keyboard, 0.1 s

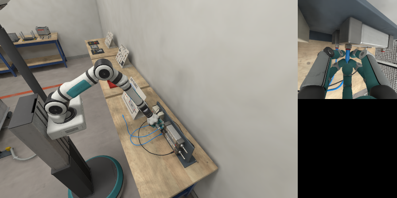R 97 918 696, 56 80 -21, -31 -3 -95, 19, tips 0 -23 146, 20 -4 147, 4 9 140, 12 -17 93, -11 -2 142. Base. Camera 1090, 0 65 76, 100 -1 0

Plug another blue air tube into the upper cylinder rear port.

> a3 f1 s2 x3
